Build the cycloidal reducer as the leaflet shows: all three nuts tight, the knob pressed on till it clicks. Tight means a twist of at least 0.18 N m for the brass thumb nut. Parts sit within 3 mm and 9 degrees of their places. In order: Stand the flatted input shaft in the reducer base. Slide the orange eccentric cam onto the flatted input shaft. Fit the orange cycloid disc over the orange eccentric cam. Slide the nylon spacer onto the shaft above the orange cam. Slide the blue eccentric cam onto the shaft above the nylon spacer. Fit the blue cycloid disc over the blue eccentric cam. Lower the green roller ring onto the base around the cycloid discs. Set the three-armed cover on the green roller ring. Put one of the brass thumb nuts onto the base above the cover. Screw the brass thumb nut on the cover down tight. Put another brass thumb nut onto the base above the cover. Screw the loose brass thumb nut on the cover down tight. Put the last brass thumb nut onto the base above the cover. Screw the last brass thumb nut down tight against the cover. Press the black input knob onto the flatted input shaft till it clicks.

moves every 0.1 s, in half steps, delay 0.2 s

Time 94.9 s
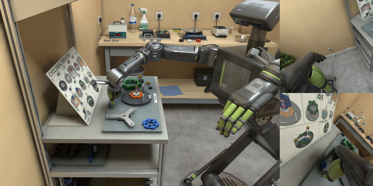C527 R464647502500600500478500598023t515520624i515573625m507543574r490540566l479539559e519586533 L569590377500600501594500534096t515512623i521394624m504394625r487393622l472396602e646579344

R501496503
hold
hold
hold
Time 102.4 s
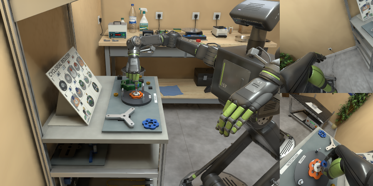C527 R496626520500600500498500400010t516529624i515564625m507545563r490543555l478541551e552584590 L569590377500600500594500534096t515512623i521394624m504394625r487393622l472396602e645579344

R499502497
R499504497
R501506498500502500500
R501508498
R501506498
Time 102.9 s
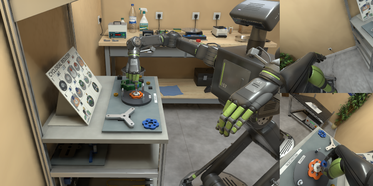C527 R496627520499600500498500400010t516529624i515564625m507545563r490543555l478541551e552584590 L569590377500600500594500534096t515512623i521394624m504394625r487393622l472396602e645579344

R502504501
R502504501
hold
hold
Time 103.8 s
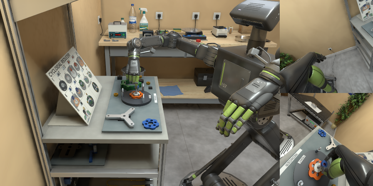C527 R496629520499600500497500400010t516529624i515564625m507545563r490543555l478541551e552585590 L570590377500600501594500534096t515512623i521394624m504394625r487393622l472396602e645579344

hold
R500494500
R500488500
R500482500
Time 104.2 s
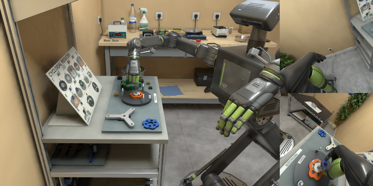C527 R496629520499600500497500400010t515530624i516564625m507545563r490543555l478541551e552585590 L570590377500600501594500534096t515512623i521394624m504394625r487393622l472396602e645579344

R502482501
R502488501
hold
hold
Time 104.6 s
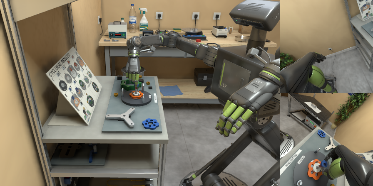C527 R496626520499600500497500400010t515530624i516564625m507545563r490543555l478541551e552584590 L569590377500600500594500534096t515512623i521394624m504394625r487393622l472396602e645579344

hold
hold
Rt503515496
hold
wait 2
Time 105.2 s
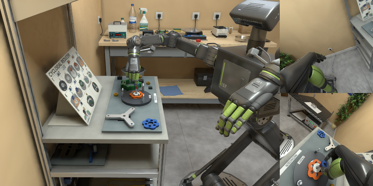C527 R496626520500600500497500400010t516529624i516564625m507545563r490543555l478541551e552584590 L569590377500600500594500534096t515512623i521394624m504394625r487393622l472396602e645579344

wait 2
R501500498
R503504499
R502508501498500499500
R502508501
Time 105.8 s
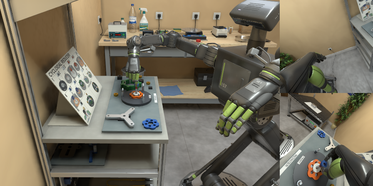C527 R496626520500600500498500400010t516529624i516564625m507545563r490543555l478541551e551584590 L569590377500600500594500534096t515512623i521394624m504394625r487393622l472396602e645579344

R500508500
R500508500
R502506501
hold
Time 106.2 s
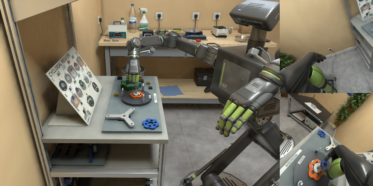C527 R496628520500600499497499400010t516529624i516564625m507545563r490543555l478541551e552585590 L569590377500600500594500534096t515512623i521394624m504394625r487393622l472396602e645579344

R502502501
hold
hold
hold
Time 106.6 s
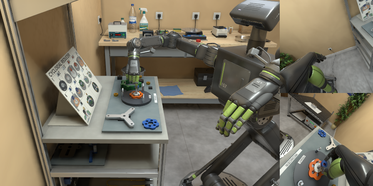C527 R496629520500600499497499400010t516529624i516564625m507545563r490543555l478541551e552585590 L570590377500600501594500534096t515512623i521394624m504394625r487393622l472396602e645579344

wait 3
R500494500
R500488500
R501482498
R503482499
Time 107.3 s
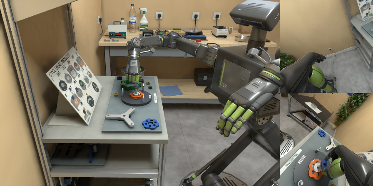C527 R496628520500600499497499400010t516529624i516564625m507545563r490543555l478541551e552585590 L569590377500600500594500534096t515512623i521394624m504394625r487393622l472396602e645579344

R503488499
R502494501
hold
hold
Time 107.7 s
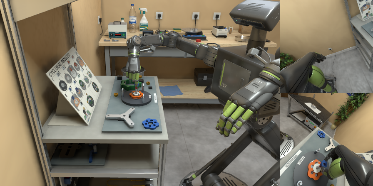C527 R496625520500600499497499400010t516529624i516564625m507545563r490543555l478541551e552584590 L569590377500600501594500534096t515512623i521394624m504394625r487393622l472396602e645579344

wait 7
R500500500500502500500
R500504500
R502508501502502501500
R503508499
R503508499
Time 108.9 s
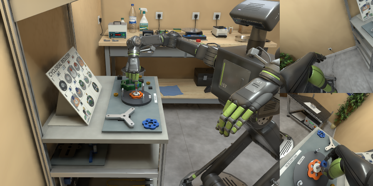C527 R496627520500600500496500400010t516529624i516564625m507545563r490543555l478541551e552585590 L569590377500600500594500534096t515512623i521394624m504394625r487393622l472396602e645579344

R500508500
R500506500
R500504500
hold
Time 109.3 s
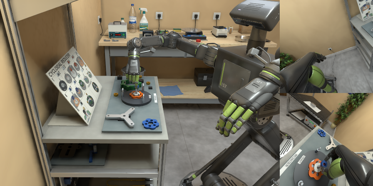C527 R496629520500600500496500400010t516529624i516564625m507545563r490543555l478541551e552585590 L569590377500600500594500534096t515512623i521394624m504394625r487393622l472396602e645579344

hold
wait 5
R502500501
R502502501
hold
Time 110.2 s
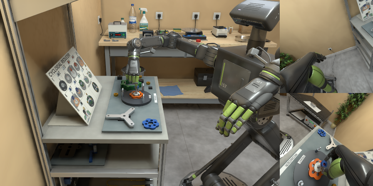C527 R496629520500600500496500400010t516529624i516564625m507545563r490543555l478541551e552585590 L569590377500600500594500534096t515512623i521394624m504394625r487393622l472396602e645579344

hold
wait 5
R503506499
R503516499
R502526501
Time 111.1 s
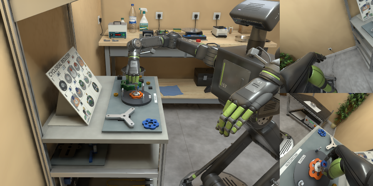C527 R496630520500600500496500400010t516529624i516564625m507545563r490543555l478541551e552585590 L569590377500600500594500534096t515512623i521394624m504394625r487393622l472396602e645579344

R502530501
R502526501500502500500
R503520499
R503512499
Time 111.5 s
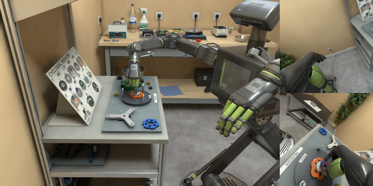C527 R496636520500600500496500400010t516529624i516564625m507545563r490543555l478541551e552587590 L569590377500600500594500534096t515512623i521394624m504394625r487393622l472396602e645579344

R503506499
hold
hold
R500498500
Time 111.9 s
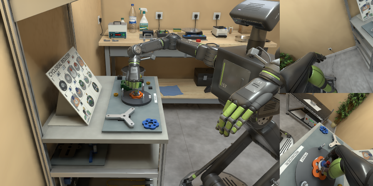C527 R496638520500600500495500400010t516529624i516563625m507545563r490543555l478541551e552587590 L569590377500600500594500534096t515512623i521394624m504394625r487393622l472396602e645579344

hold
hold
Rt502512497i501488496
Rt501504499i500496499
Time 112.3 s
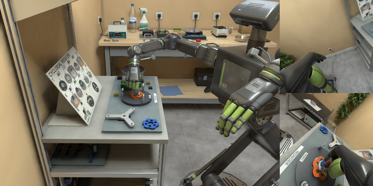C527 R496638520500600500495500400010t516529624i516563625m507545563r490543555l478541551e552587590 L569590377500600500594500534096t515512623i521394624m504394625r487393622l472396602e645579344

Rt500499500i500501500
Rt500497500i501503500
Rt500496500i501504500
hold
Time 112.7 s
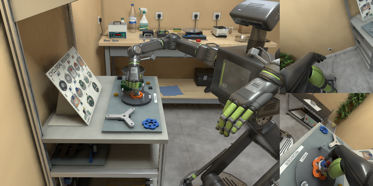C527 R496638520500600500495500400012t516527624i516565625m507545563r490543555l478541551e552587590 L569590377500600500594500534096t515512623i521394624m504394625r487393622l472396602e645579344

Rt500498500i500502500
hold
hold
R502492501
R502482501
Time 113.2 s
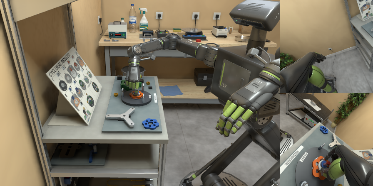C527 R496638520500600500495500400017t516524624i516569625m507545563r490543555l478541551e552587590 L569590377500600500594500534096t515512623i521394624m504394625r487393622l472396602e645579344

R502470501m500500501r500499501l500500501
R500460500i499501500m500499505r500498504l500499503
R500454500t499499500m500498507l501497504e499484497
R501456498i499501500m499499507r500498506l501498505
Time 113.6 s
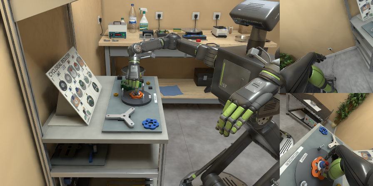C527 R496634520500600500495500400018t516524624i516569625m507545564r490543556l478541551e552586590 L569590377500600500594500534096t515512623i521394624m504394625r487393622l472396602e645579344

R501466498m499500506r500500504
R500480500m500500502r500500504
R502488501m500500502r500500502l500500502
Rm500501502r500500502
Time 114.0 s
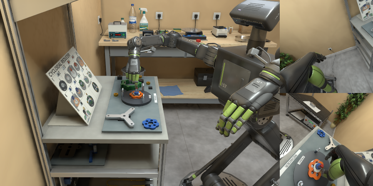C527 R496626520500600500495500400018t515523624i515570625m506543572r490541562l479539557e552584590 L569590377500600501594500534096t515512623i521394624m504394625r487393622l472396602e645579344

Rr500500502l500500502
R500500500
Rr500499501
Rl501500501
hold
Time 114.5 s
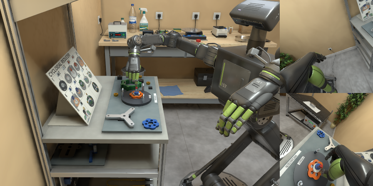C527 R496625520500600500495500400019t515523624i515570625m506544574r490540566l479539560e552584590 L569590377500600500594500534096t515512623i521394624m504394625r487393622l472396602e645579344

hold
Rt500499501i500502501m500500501
Rt500492502i501511502m499501510
Rt500480502i503521502m498513533
Rt500471499i507528499m498541547
Rt500474497i504522497m500554537
Ri505513497m502547515
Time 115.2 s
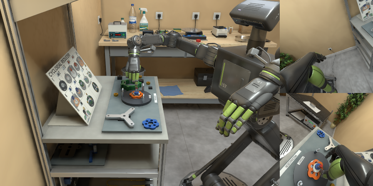C527 R496625520500600500495500400045t515509626i517588628m505549600r490540566l479539560e552584590 L569590377500600500594500534096t515512623i521394624m504394625r487393622l472396602e645579344

Rm502526501
hold
hold
R504496493t500510501i500490501m500495500
